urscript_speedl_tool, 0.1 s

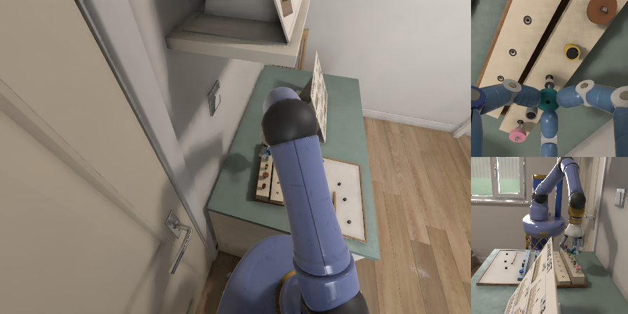R 142 675 523, 0 100 -1, -98 0 19, 18, tips 0 -18 133, 14 8 133, -15 8 133. Base. Camera 782, 0 80 60, 100 0 0

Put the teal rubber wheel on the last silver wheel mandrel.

speedl(in_tool([0.006, 0.005, 0.026, 0.00, 0.00, 0.00]), a=5)
rq_move(249)
set_thumb([0.000, 0.000, 0.000])
set_index([0.000, 0.000, 0.000])
set_middle([0.000, 0.000, 0.000])
set_base([0.000, 0.000, 0.00])
